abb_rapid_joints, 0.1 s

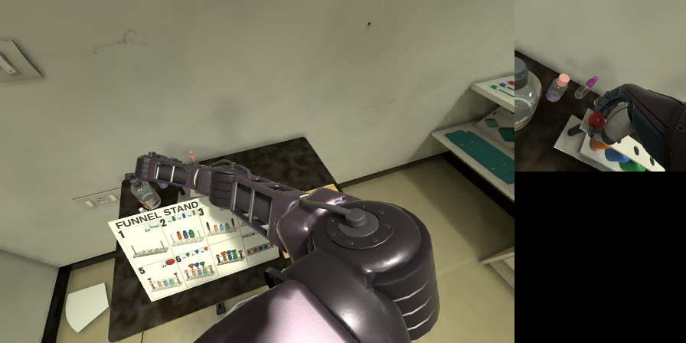R joints 53 7 -55 44 8 -72 80, 643 -122 130, 0 0 -100, 75 -67 0, 26, tips 11 20 104, 20 57 105, 5 58 104, -8 33 52, -18 33 47. Torso joints 778. Base. Head -42 52. Camera 107 -51 742, 45 -41 -79, -68 -74 0
MoveAbsJ [53.3,6.7,-55.3,44.2,7.9,-71.7,80.0], vmax, fine, tool0;
g_MoveTo 25.5;
Set_thumb [10.7,19.5,104.1];
Set_index [20.5,57.3,104.6];
Set_middle [5.5,58.0,103.9];
Set_ring [-7.9,33.4,52.0];
Set_little [-17.9,33.2,47.2];
Set_torso [778.5];
Set_base [0.0,0.0,0.0];
Set_head [-42.5,52.4];

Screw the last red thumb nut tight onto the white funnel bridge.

MoveAbsJ [51.1,16.7,-58.9,56.2,19.3,-59.0,57.2], vmax, fine, tool0;
g_MoveTo 29.0;
Set_thumb [11.7,18.6,104.0];
Set_index [20.0,58.4,104.6];
Set_middle [5.5,59.7,103.9];
Set_ring [-7.9,33.4,54.0];
Set_little [-17.8,33.2,48.8];
Set_base [-0.1,0.0,0.0];
Set_head [-42.4,52.4];
